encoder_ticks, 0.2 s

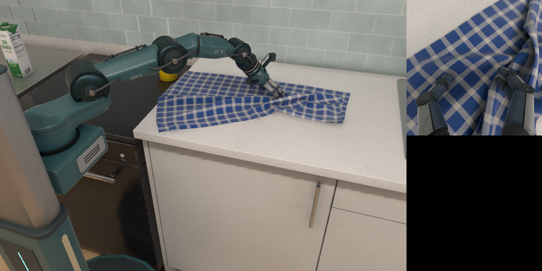R joints 20 24 75 32 -1 36 84, 624 -463 76, 43 -42 -80, -63 -77 7, 74, tips 0 -45 122, 10 44 123, -10 42 123. Torso joints 694. Camera -503 -665 699, 75 31 -58, 36 -93 -4
2277,2316,2899,2415,2040,2455,3009,74,0,-45,122,10,44,123,-10,42,123,694

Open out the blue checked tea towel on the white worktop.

2281,2315,2941,2393,2042,2357,2989,69,0,-41,123,10,45,123,-10,41,123,693
